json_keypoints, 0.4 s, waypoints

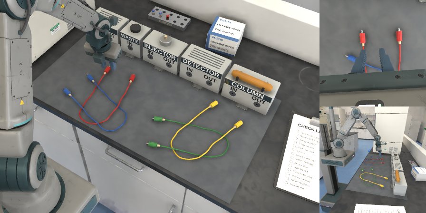R 552 116 898, 22 4 -97, 20 -98 0, 28. Base. Camera -118 -475 1804, 53 30 -79, 52 -85 3
{"arm": {"points": [525.8, 110.8, 1014.9, 547.4, 139.7, 898.0, 556.9, 92.6, 898.0]}, "base": [0.0, 0.0, 0.000]}

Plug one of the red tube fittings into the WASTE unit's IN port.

{"arm": {"points": [541.5, 139.3, 999.6, 564.6, 168.9, 883.1, 574.9, 122.0, 883.1]}, "base": [-0.1, 0.0, 0.000]}
